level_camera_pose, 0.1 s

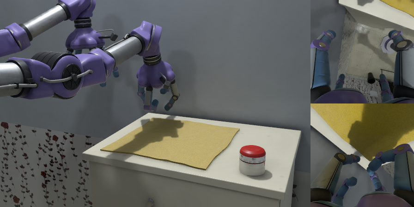R 10 345 1195, 13 94 32, -91 -2 42, 38, tips 0 -22 178, 34 0 132, 0 35 179, -34 0 132. L -249 245 1237, 3 100 -1, 57 -2 -82, 195, tips 0 110 179, 110 0 179, 0 -110 179, -110 0 179. Camera 404, -1 27 96, 100 3 0
R502586549513594532409498542038t500500500i500500500m500500500r500500500 L438561559503600499557498418195t500500500i500500500m500500500r500500500

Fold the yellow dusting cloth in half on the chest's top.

R502590549t500499500r500499500
